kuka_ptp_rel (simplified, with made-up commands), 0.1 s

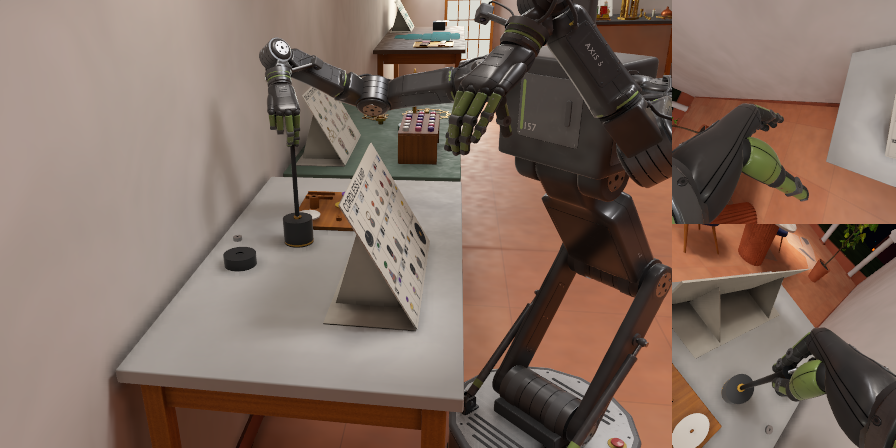R joints 64 58 -25 63 93 -107 -64, 490 -453 276, 0 0 -100, 39 92 0, 5, tips 14 33 125, 23 52 126, 6 53 125, -10 40 65, -22 39 59. L joints 87 30 -36 89 51 -115 34, 549 215 436, 0 0 -100, -100 0 0, 96, tips 15 12 123, 21 -106 124, 4 -106 125, -13 -107 122, -28 -104 102. Torso joints 424. Base. Camera 1267 873 708, -52 -76 -40, -82 57 -3

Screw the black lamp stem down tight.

R: PTP_REL {A1 -0.96, A2 0.60, A3 0.49, A4 1.32, A5 0.00, A6 1.21, A7 2.05}
R: GRIP(0.0)
